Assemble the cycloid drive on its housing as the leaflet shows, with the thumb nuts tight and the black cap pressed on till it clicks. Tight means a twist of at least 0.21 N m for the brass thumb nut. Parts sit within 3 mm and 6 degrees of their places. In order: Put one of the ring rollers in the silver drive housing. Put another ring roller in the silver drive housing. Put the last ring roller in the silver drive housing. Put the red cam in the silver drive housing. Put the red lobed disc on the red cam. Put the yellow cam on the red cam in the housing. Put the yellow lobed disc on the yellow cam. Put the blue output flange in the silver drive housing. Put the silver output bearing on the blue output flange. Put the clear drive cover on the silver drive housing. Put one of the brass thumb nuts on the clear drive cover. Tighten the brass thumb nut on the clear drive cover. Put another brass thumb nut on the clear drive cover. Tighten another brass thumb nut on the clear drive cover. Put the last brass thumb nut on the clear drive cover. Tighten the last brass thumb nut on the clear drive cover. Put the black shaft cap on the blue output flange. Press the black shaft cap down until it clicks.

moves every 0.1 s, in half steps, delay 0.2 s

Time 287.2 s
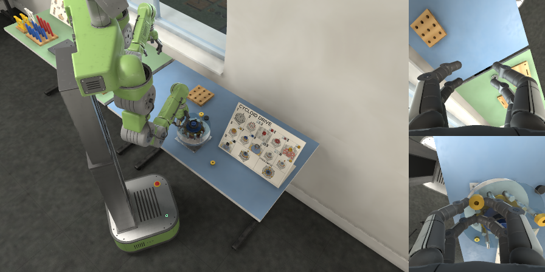C552 R476832537501600501562499578023t518481646i518519646m482507642r482493642e447768464 L428782633501600500404501471056t519536646i518464646m482464646r482536646e413743560

R504500517500382500500t500497500i500501500m500502500r500498500
R501498515500378500500t500495500i500504500m500507501r500492501
R497498514502378501500t500496500i500503500m500511503r500488503
R494498515502380501500t500498500m500512503r500488503
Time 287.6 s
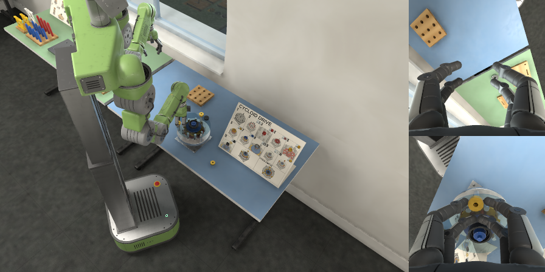C552 R476832541500600500487500599029t518477647i518522647m482510643r482490643e448767468 L428782633501600499404501471056t519536646i518464646m482464646r482536646e413743560

R490498513500380500500t500501500m500509503r500491503e501484513
R485498511500380500500m500506501e498484510
R483498506500380500500m500503501r500497501e496488505
R480498503500380500500
